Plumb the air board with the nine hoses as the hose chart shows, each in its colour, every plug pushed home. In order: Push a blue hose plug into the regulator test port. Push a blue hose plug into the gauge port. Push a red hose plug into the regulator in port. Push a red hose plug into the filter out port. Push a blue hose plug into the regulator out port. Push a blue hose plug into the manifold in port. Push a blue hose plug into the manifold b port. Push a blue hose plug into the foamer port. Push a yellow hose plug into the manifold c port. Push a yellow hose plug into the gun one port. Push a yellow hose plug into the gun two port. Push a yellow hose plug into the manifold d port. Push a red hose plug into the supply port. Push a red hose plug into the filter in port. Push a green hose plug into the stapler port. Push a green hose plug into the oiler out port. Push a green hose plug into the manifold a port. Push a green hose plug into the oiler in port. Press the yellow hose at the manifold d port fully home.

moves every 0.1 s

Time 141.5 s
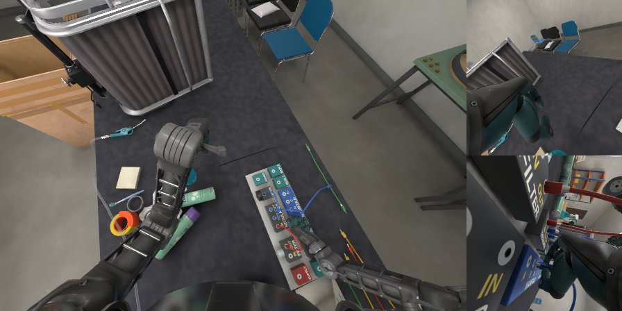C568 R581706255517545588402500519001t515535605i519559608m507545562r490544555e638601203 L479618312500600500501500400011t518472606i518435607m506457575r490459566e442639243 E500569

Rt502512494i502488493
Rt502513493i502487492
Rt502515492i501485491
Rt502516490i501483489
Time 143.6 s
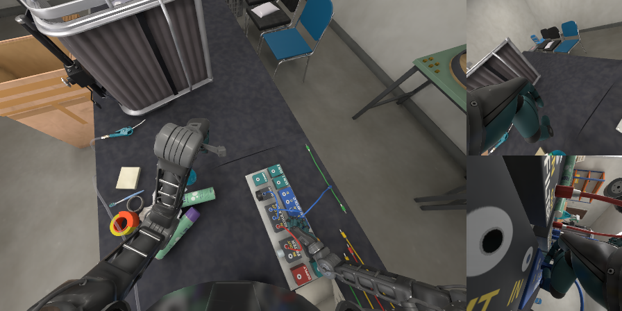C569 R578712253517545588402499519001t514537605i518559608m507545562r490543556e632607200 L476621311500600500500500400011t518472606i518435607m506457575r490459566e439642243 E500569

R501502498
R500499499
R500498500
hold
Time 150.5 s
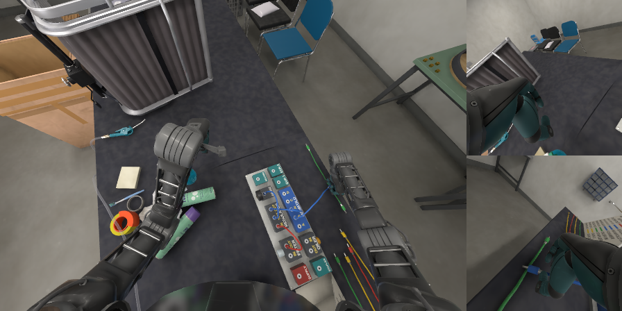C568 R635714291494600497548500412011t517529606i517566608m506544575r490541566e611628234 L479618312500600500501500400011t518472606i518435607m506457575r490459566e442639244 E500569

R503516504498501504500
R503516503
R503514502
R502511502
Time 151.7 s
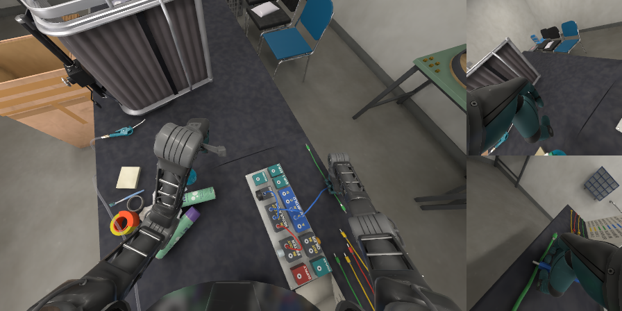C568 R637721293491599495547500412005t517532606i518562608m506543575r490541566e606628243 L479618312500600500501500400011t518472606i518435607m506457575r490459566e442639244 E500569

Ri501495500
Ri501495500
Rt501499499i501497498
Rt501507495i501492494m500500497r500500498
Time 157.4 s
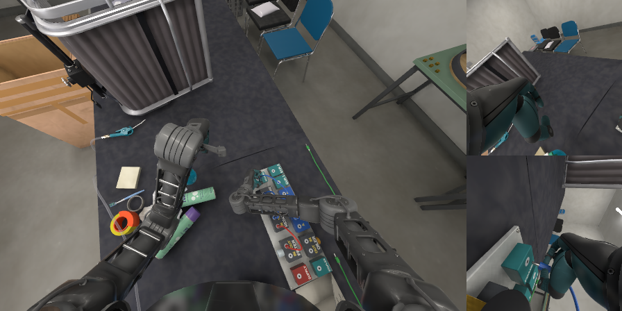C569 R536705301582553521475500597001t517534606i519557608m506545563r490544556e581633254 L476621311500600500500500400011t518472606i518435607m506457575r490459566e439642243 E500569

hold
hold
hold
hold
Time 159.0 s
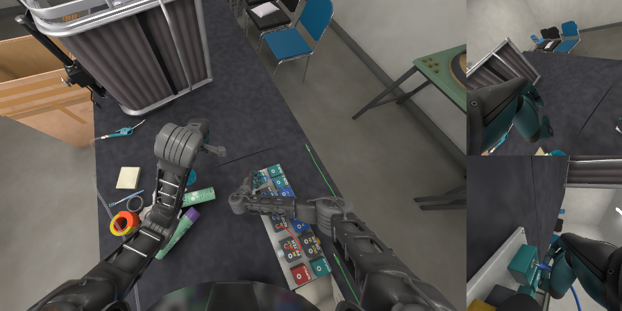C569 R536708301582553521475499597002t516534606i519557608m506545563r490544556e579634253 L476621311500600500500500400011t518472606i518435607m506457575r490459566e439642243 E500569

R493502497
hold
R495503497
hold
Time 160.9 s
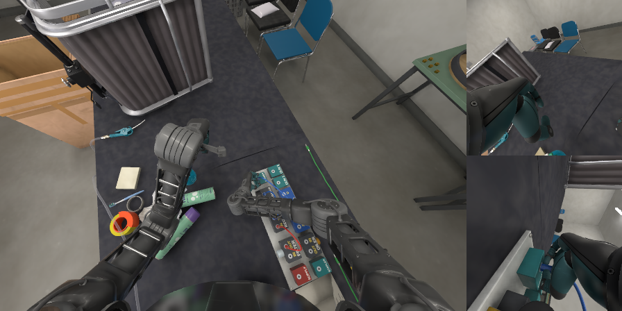C569 R534712301582553522475499597002t513535606i519558608m506545563r490544556e575636251 L476621311500600500500500400011t518472606i518435607m506457575r490459566e439642242 E500569

R500505494
R500505495t506515492
R499505495
R498504496
R498501497
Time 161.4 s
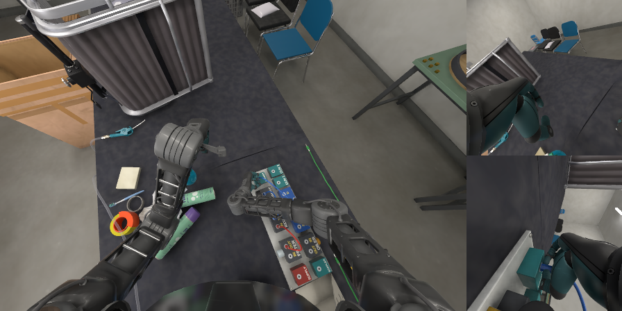C569 R535712301582553522475499597002t513535606i519558608m506545563r490544556e576636251 L476621311500600500500500400011t518472606i518435607m506457575r490459566e439642242 E500569

R497497498
hold
hold
hold
Rt502508496i501490494
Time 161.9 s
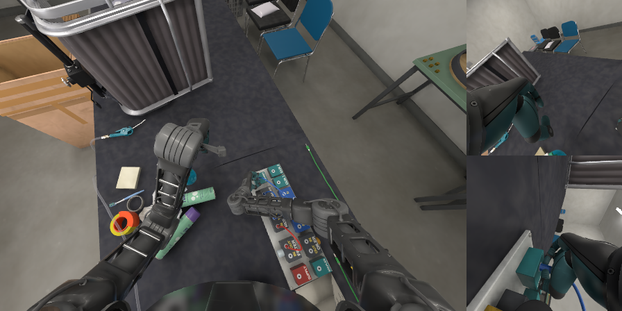C569 R535712301582553521475500597002t515534606i519558608m506545563r490544556e576636251 L476621311500600500500500400011t518472606i518435607m506457575r490459566e439642243 E500569

Rt499500500i500499500
Rt500498500i500502500
Rt500495501i500504500
Rt501493501i500508499m500499503r500499502
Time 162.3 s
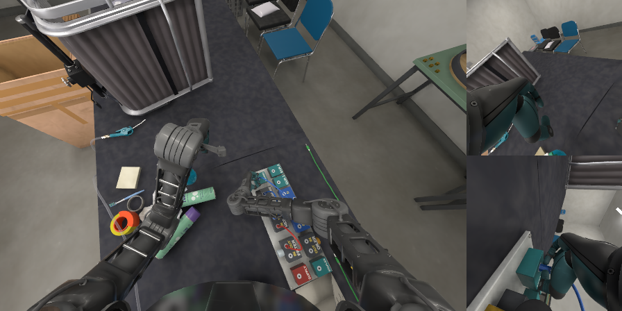C569 R534712300582553521475500597005t514532607i519560608m506545563r490544556e576636251 L476621311500600500500500400011t518472606i518435607m506457575r490459566e439642243 E500569

Rt502496500i499506499m500500506r500499505
Rm500500506r500499505
Rt502501499m500500506r500499505
Rm500499505r500499505
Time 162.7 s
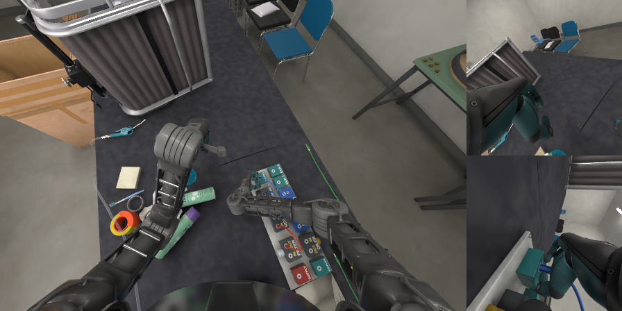C569 R534711300582553521475500597012t516528607i518566608m506544569r490542560e576636251 L476621311500600500500500400011t518472606i518435607m506457575r490459566e439642243 E500569

Rm500499504r500499504
Rm500500503r500499504
Rr500499502
hold
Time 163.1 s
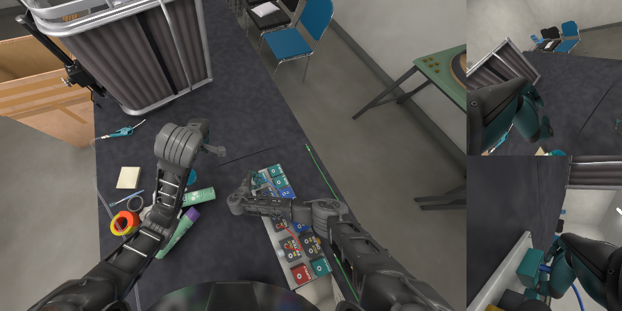C569 R534711300582553521475500597011t517529606i518566608m506544574r490541566e576636251 L476621311500600500500500400011t518472606i518435607m506457575r490459566e439642243 E500569

R497498499
R491494497e494499504
R487487502500501501500
R489480513499502503500
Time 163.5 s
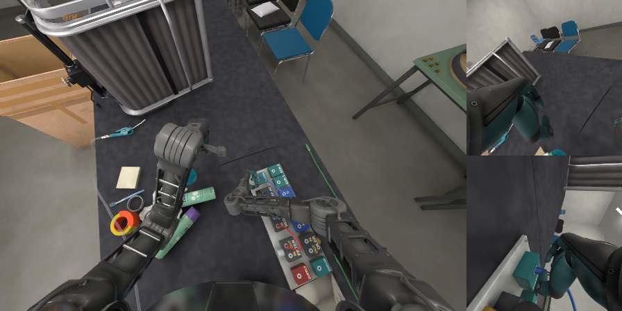C569 R530708301582554521476500597011t517529606i518566608m506544574r490540566e575635253 L476621311500600500500500400011t518472606i518435607m506457575r490459566e439642243 E500569

R500476528498504508500
R512475543497507514500
R522477553497509517500
R526481555497511518500e525481513
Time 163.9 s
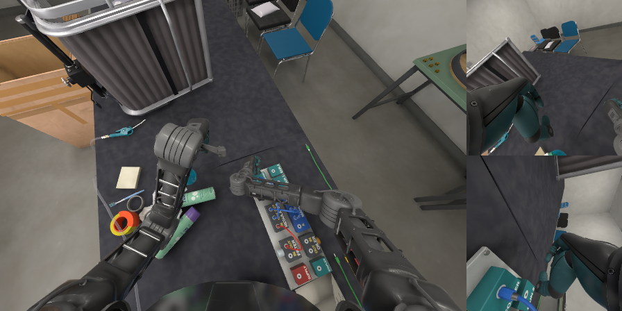C569 R535699318571569510486500599011t517529606i518566608m506544574r490540566e582630257 L476621311500600500500500400011t518472606i518435607m506457575r490459566e439642243 E500569

R530485552498511518500e524482511
R534486552499512520500e524483508
R537488548500512522500
R539490541501512525500
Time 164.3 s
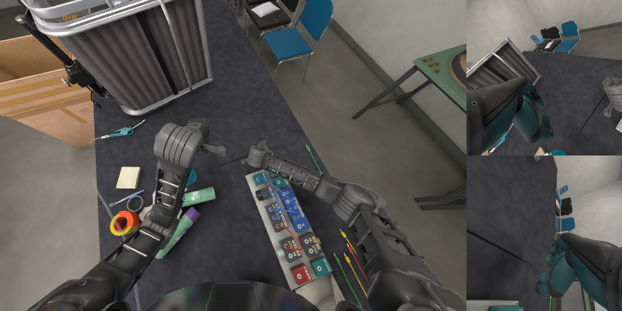C568 R551692339549587499502500600011t517529606i518566608m506544574r490540566e594620262 L479618312500600500501500400011t518472606i518435607m506457575r490459566e442639243 E500569

R539494530502511528500
R539496521503511530500
R539497512505510531500
R540497505506510531500e541488471
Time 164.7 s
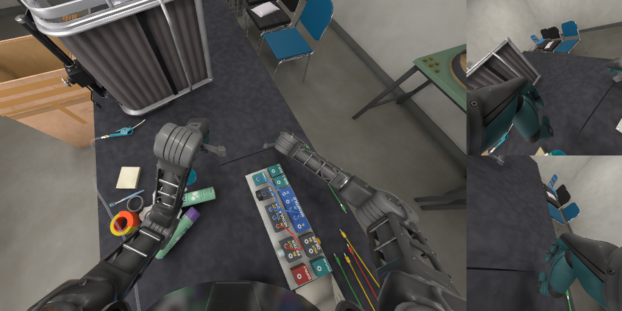C568 R565690347508600499518500598011t517529606i518566608m506544574r490540566e609617256 L479618312500600500501500400011t518472606i518435607m506457575r490459566e442639243 E500569

R542499497507511530500e540487467
R544500491508512529500
R547503482509512527500
R551505473509512525500
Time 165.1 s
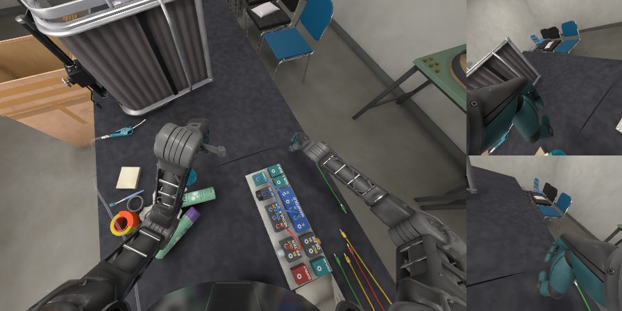C569 R579693342470595511534499594011t517529606i518566608m506544574r490540566e621614239 L476621311500600500500500400011t518472606i518435607m506457575r490459566e439642243 E500569

R551506464508513520500
R547506456506513514500
R541507450504512508500
R539508448502511504500
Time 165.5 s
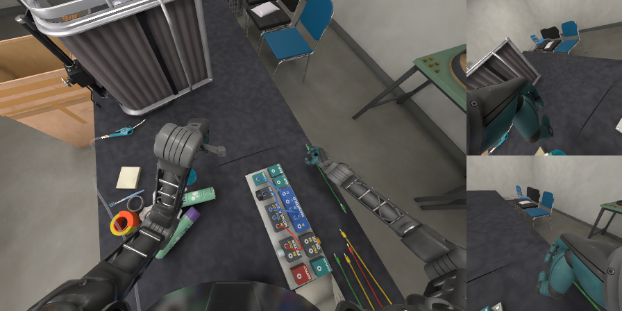C569 R597695324457587525550500586011t517529606i518566608m506544574r490540566e631608219 L476621311500600500500500400011t518472606i518435607m506457575r490459566e439642243 E500569

R537508449501510501500e512484458
R534508450500509500500e509483462
R530508450500508500500e505486462
R527509449499508500500
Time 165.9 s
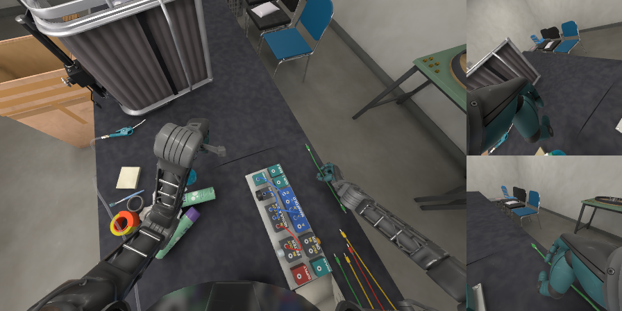C569 R611698304460586531560500580011t517529606i518566608m506544574r490540566e635602203 L476621311500600500500500400011t518472606i518435607m506457575r490459566e439642243 E500569

R525510449499508500500
R527511448500508500500
R529513444500508500500
R530514440500508500500
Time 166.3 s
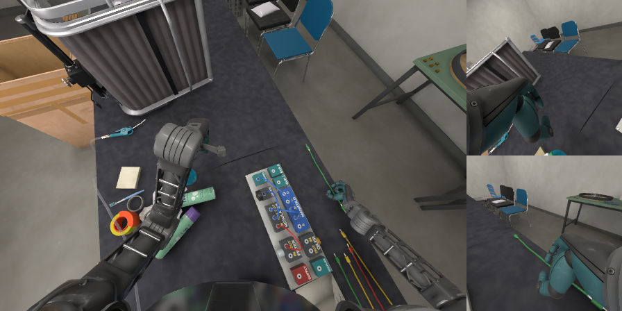C569 R622702282464587534569500572011t517529606i518566608m506544574r490540566e631601183 L476621311500600500500500400011t518472606i518435607m506457575r490459566e439642243 E500569

R530514440500508500500
R527513440500507500500
R524512441500507500500
R522513439500507500500
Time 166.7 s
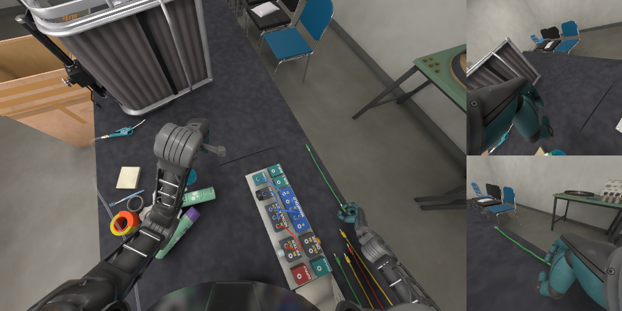C569 R634707258467587538576500565011t517529606i518566608m506544574r490540566e619603163 L476621311500600500500500400011t518472606i518435607m506457575r490459566e439642243 E500569

R520514438500507500500
R519514439500507500500
R519513443500507500500e459512476
R516514452500507500500e463513484
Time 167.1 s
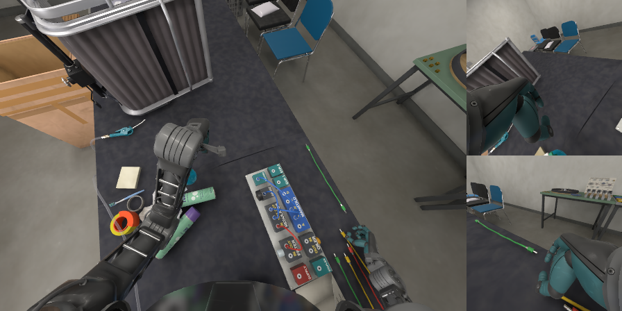C568 R644709238471587540581500559011t517529606i518566608m506544574r490540566e606604151 L479618312500600500501500400011t518472606i518435607m506457575r490459566e442639243 E500569

R511514461500506500500e471513491
R506512476500504500500
R503510486500502500500
R501506494
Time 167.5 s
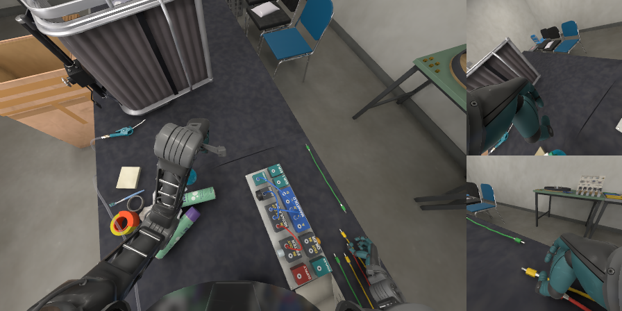C569 R644717224473586542585500553011t517529606i518566608m506544574r490540566e594611147 L476621311500600500500500400011t518472606i518435607m506457575r490459566e439642243 E500569

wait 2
R501500500
R500501501500501500500
R497503505500503500500
R493507510500505500500
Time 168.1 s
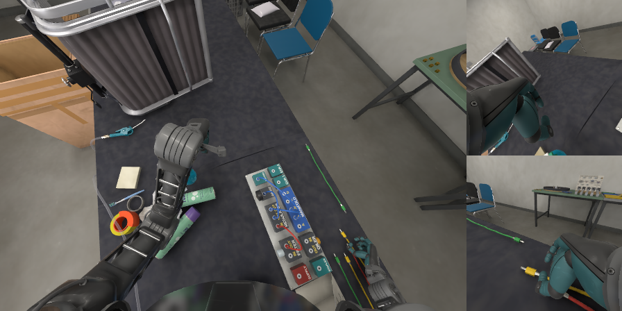C569 R644718225474587543585500552011t517529606i518566608m506544574r490540566e593612148 L476621311500600500500500400011t518472606i518435607m506457575r490459566e439642243 E500569

R491511513500509500500
R490514513500511500500
R490515512500509500500
R493514510
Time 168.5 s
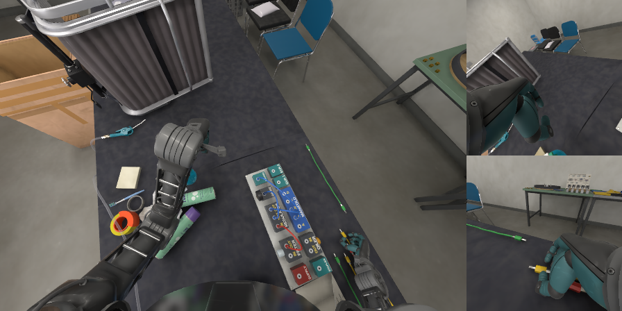C569 R640723230479586546591500541011t517529606i518566608m506544574r490540566e588618150 L476621311500600500500500400011t518472606i518435607m506457575r490459566e439642243 E500569

R497512506
R500509503
hold
hold
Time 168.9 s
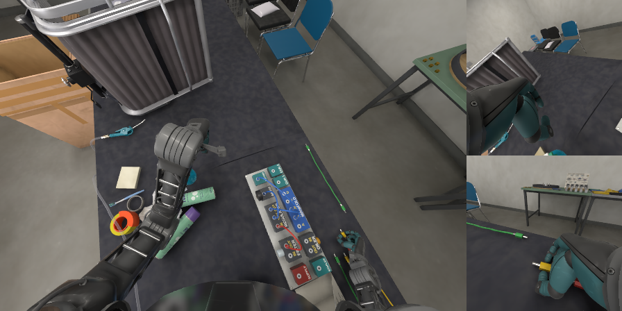C569 R640726232480587546592500540011t517529606i518566608m506544573r490540566e587621152 L476621311500600500500500400011t518472606i518435607m506457575r490459566e439642243 E500569

Rm500500502
R498502500500500500500r500500501
Rt500505500i500495500
hold
R499502499500500500500i500495500
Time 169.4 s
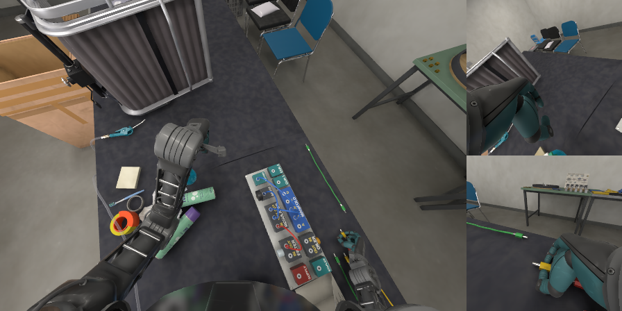C569 R640726232480587546592500540006t518532606i518563608m506543573r490540566e587621152 L476621311500600500500500400011t518472606i518435607m506457575r490459566e439642243 E500569

Ri501495500
Rt500496500i501495500
Ri501495500
Rt500505498i501494497m500501500r500500499
